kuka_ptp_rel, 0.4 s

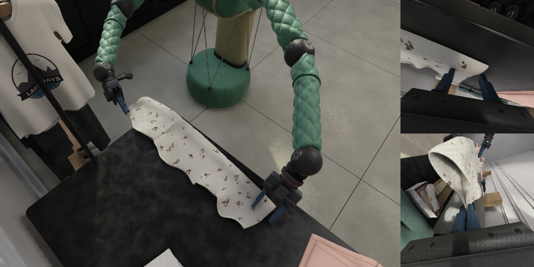R joints 70 4 -69 56 122 -33 28, 1007 297 834, 23 95 -22, 5 22 97, 5. L joints 77 57 -58 31 97 -55 -32, 972 943 851, 73 -5 -68, -4 99 -11, 56. Torso joints 488. Camera 1302 955 1680, -41 -36 -84, -68 74 2

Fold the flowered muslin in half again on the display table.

R: GRIP(0.0)
L: PTP_REL {A1 -0.79, A2 0.76, A3 -0.05, A4 2.45, A5 -0.27, A6 0.35, A7 1.92}
L: GRIP(24.0)
